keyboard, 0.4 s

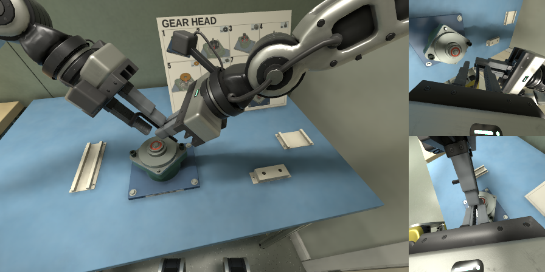R -76 225 215, -75 65 11, 15 0 99, 6. L -97 210 217, 63 77 -10, 76 -64 -11, 34. Base. Camera 392, 0 75 66, 100 0 0

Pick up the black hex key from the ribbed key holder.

R> x6 L> f2
